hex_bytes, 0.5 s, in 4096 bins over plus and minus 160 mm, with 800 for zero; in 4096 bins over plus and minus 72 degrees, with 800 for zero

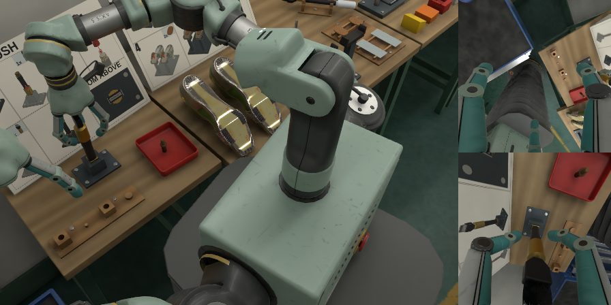R -331 759 672, 2 100 1, 44 0 -90, 50, tips 0 -33 147, 29 17 147, -29 16 146. L -324 587 376, 1 100 0, -68 0 73, 142, tips 0 82 147, 71 -41 147, -71 -41 146. Base. Camera 895, -1 78 62, 100 1 0

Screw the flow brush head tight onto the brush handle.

7938747CA8007E47F9BBD8008307F67C47DB7F683B7DF7F5800800800800800800000800800800800800800800800800800800800
